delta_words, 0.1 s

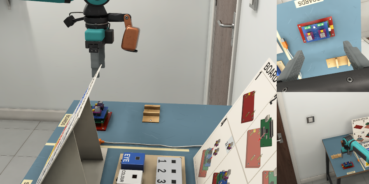R -114 331 1049, 0 100 0, 8 0 100, 80. Camera 491, 0 36 93, 100 0 0

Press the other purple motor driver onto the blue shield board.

done
